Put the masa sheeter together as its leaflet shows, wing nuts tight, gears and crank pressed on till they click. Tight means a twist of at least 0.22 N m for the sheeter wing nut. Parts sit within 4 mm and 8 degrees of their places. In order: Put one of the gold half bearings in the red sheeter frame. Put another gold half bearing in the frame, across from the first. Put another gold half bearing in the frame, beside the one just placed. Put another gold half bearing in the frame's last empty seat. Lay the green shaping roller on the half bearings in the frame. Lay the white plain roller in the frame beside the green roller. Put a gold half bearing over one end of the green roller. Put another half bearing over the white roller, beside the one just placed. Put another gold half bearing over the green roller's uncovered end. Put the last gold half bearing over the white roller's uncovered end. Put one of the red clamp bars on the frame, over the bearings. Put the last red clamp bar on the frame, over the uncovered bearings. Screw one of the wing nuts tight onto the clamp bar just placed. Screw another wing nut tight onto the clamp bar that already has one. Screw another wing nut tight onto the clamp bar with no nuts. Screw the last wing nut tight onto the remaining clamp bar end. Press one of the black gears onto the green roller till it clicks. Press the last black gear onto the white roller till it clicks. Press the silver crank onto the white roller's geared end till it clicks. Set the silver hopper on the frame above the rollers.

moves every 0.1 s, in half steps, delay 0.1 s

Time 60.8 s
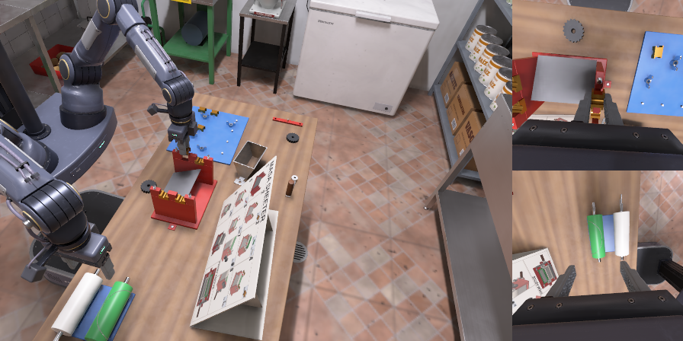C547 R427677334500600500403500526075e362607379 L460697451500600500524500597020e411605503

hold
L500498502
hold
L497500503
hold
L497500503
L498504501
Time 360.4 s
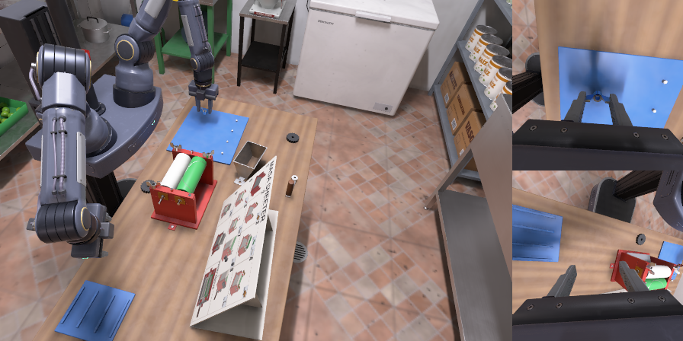C547 R425684359497591542494458590072e412598405 L468719535501600500599500483039e446588557

L500460475500464500500
L500462475500464500500
L500462475500462500500
L500464475500464500500
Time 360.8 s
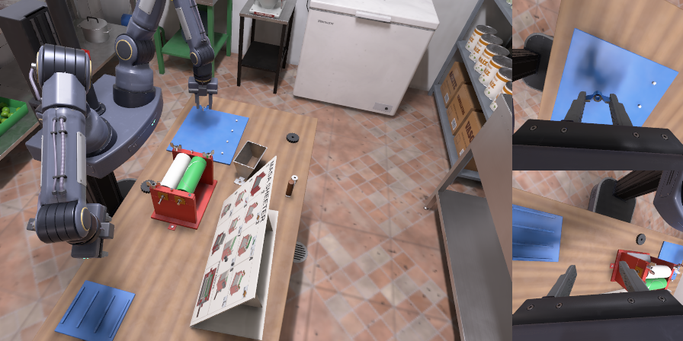C547 R425684359497591542494458590072e412598405 L468711530500600501599500510039e439584557

L500464475498464500500
L501468471498464500500
L502470466500464500500
L501474463500464500500
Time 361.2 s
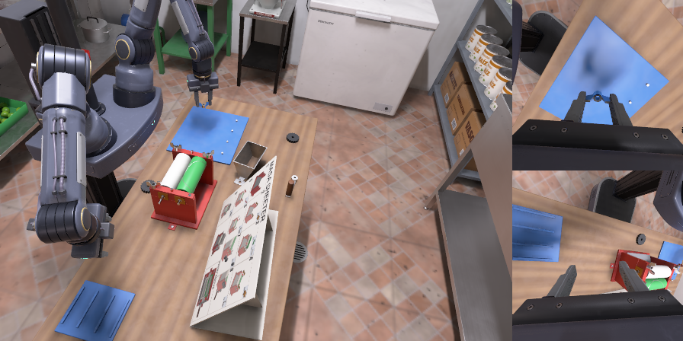C547 R425684359497591542494458590072e412598405 L469704524500600500593500537039e435582556

L499478461500464500500e493494476
L499480461500464500500
L499480461500464500500
L501480463498464500500
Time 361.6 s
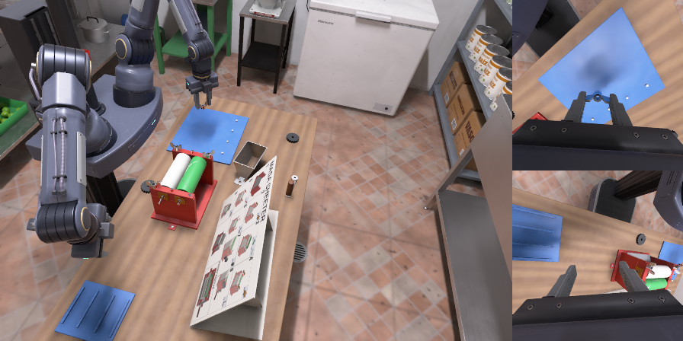C547 R425684359497591542494458590072e412598405 L469699515500600501579499561039e433581552

L501478461498464500500
L501478461500464500500
L501478461500466500500
L502478459500464500500
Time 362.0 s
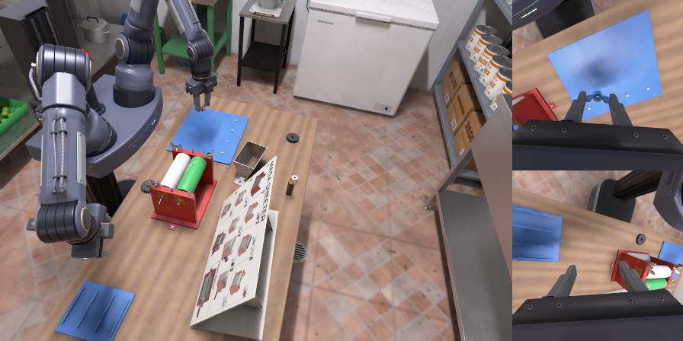C547 R425684359497591542494458590072e412598405 L470694506500600501560499580039e433581547

L501478461498464500500
L499478461498464500500
L499478461500464500500
L500478459500464500500
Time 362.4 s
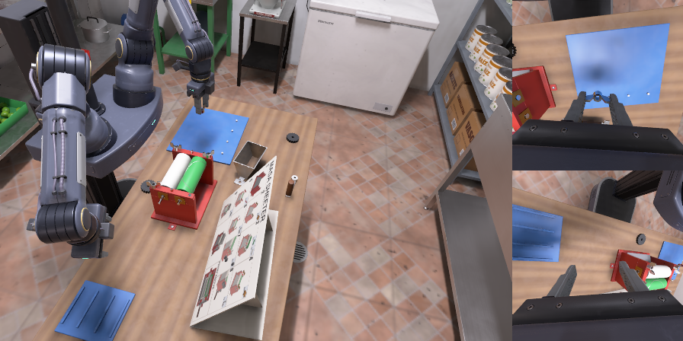C547 R425684359497591542494458590072e412598405 L470690497500600500536500593039e432580542

L501480461500464500500
L501482463498464500500
L499488463498464500500
L497492462498464500500
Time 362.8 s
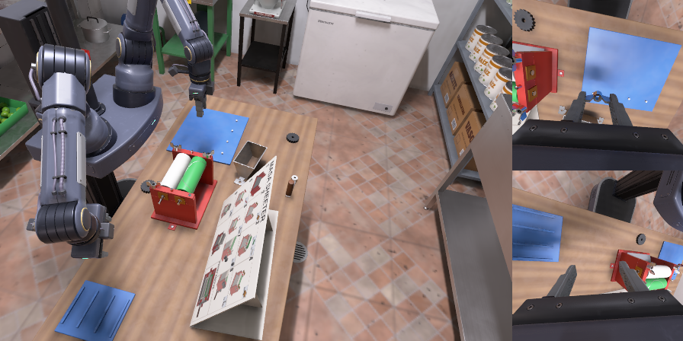C547 R425684359497591542494458590072e412598405 L470686488500600500509500600039e431580537

L496496466500464500500
L498498467500464500500
L498498467500464500500
L498498467498464500500
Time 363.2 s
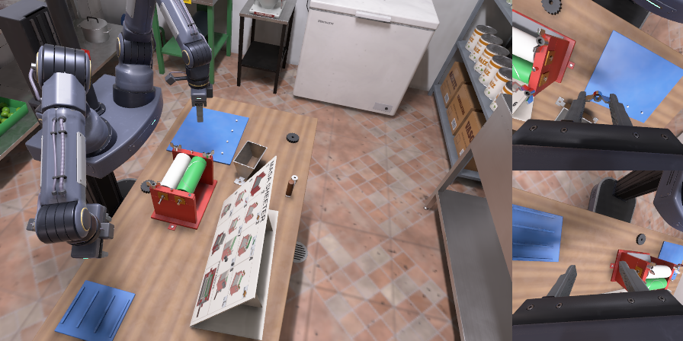C547 R425684359497591542494458590072e412598405 L470685480500600501482499598039e430581529

L498498467498466500500
L496498466500466500500
L496498466500464500500
L496498466498464500500
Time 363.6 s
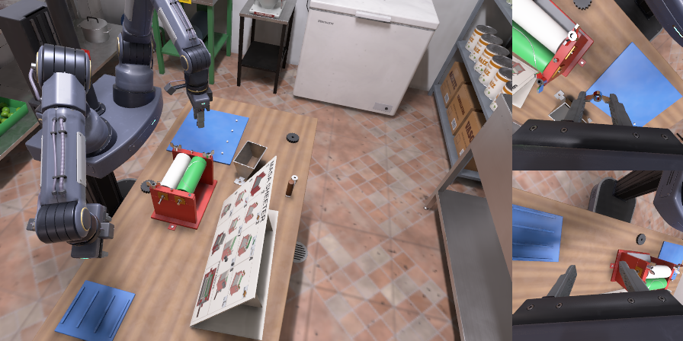C547 R425684359497591542494458590072e412598405 L470685472500600501456499590039e429583522

L496498464498464500500
L496498464500464500500
L496498464500464500500
L498498465500464500500
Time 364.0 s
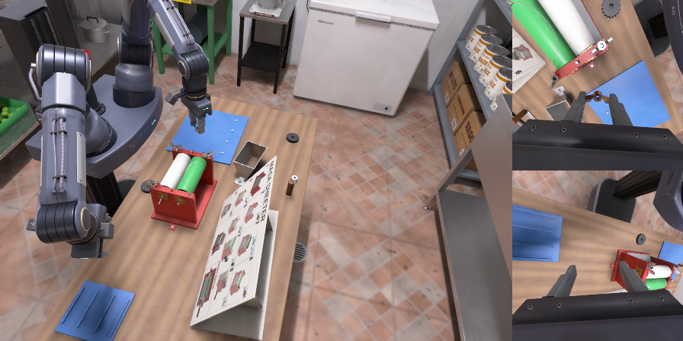C547 R425684359497591542494458590072e412598405 L469685463500600500433500574039e427585515

L498498467498464500500
L496498466498464500500
L496498466500464500500
L496496464500464500500
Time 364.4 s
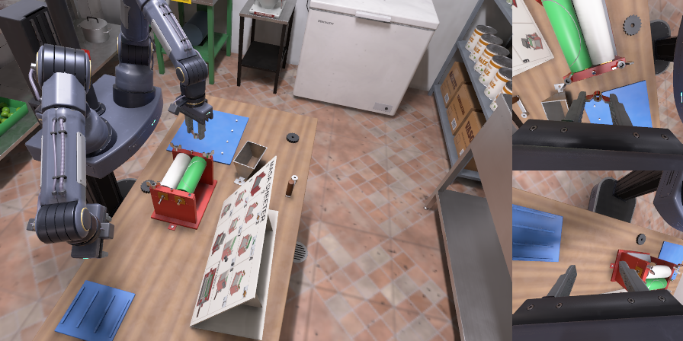C547 R425684359497591542494458590072e412598405 L469685456500600500416500554039e426587508

L498498465500464500500
L497498468500464500500
L499500471498464500500
L500502473499464498500
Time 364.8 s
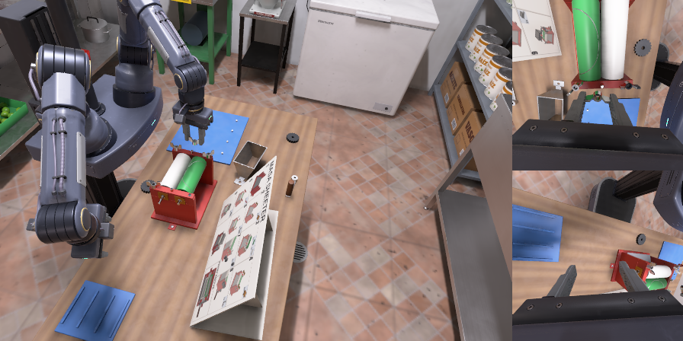C547 R425684359497591542494458590072e412598405 L469685448499600500404499529039e424591501

L502504476500464500500
L501502478500464500500
L501502480500462500500
L501504480500464500500
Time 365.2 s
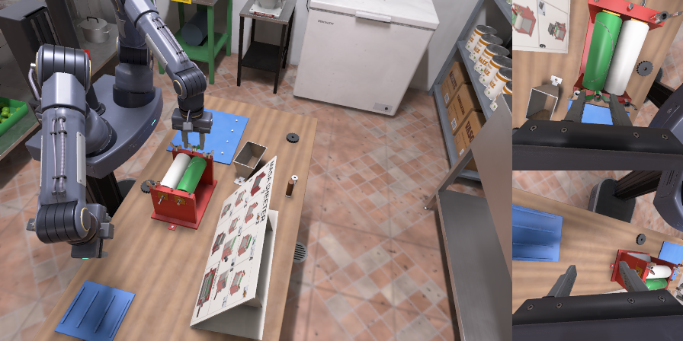C547 R425684359497591542494458590072e412598405 L469685442500600500400500502039e422594495

L503504480498464500500
L503502478498464500500
L501502478500464500500
L499506477500464500500
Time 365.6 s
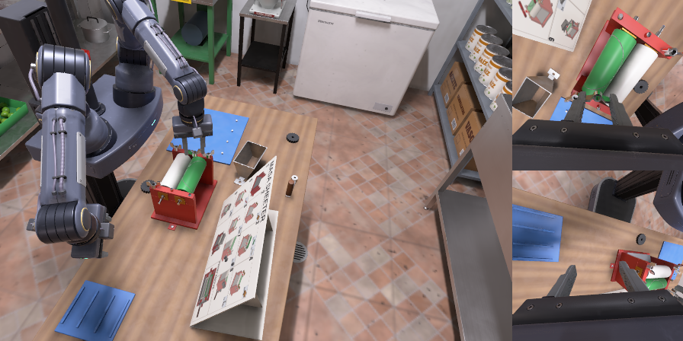C547 R425684359497591542494458590072e412598405 L470686437500600500403500475039e421598490

L499508479500466498500
L498510481500470498500
L497510485500474500500
L498510489498482500500e493518480
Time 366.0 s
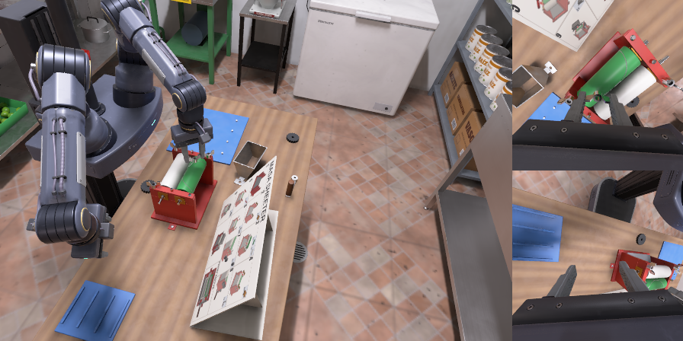C547 R425684359497591542494458590072e412598405 L470689432500600500412500452039e420602486

L498510493498488500500e488516481
hold
L498500501500498500500
hold
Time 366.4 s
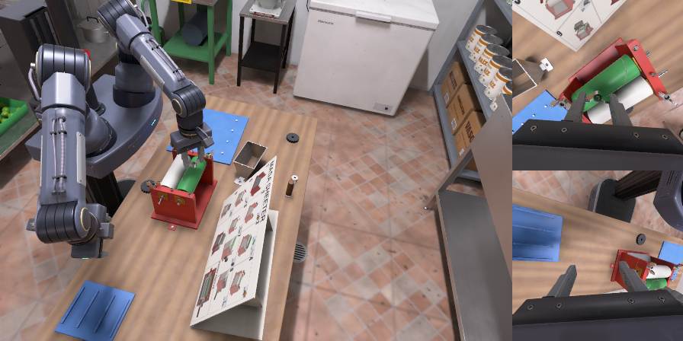C547 R425684359497591542494458590072e412598405 L470690430500600500417500445039e418604483

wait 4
L499496504
hold
hold
hold
B501496500
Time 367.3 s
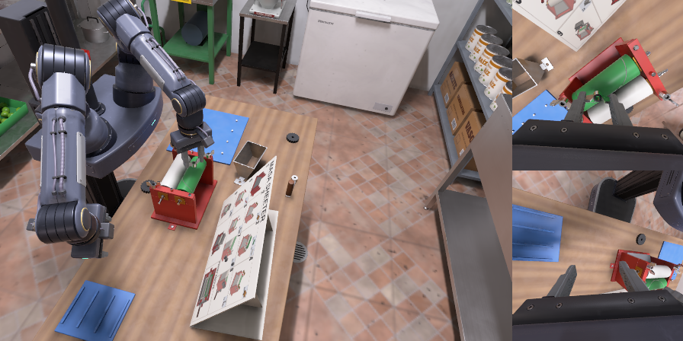C547 R425684359497591542494458590072e412598405 L470690431500600500416500445039e418604483

B505484500
B509469500
B513458500
B514454500
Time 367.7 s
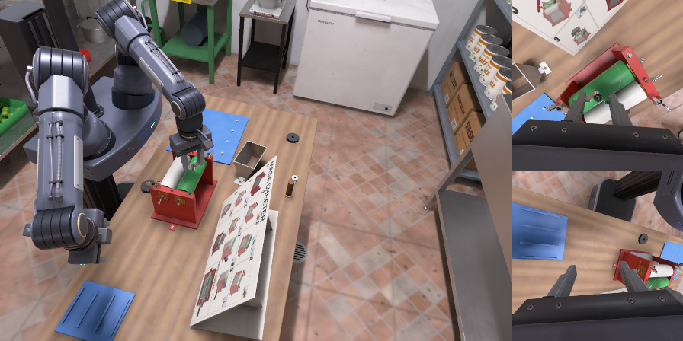C547 R425683350497591542494458591072e412598392 L470690422500600500417500445039e419604471

B512458500
B509468500
B505485500
L500496510
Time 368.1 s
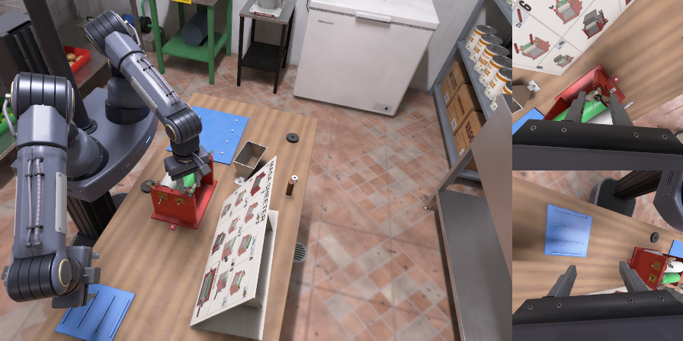C547 R425684332497590543494457590072e412597379 L470690404500600500416500445039e418604457

hold
hold
hold
hold
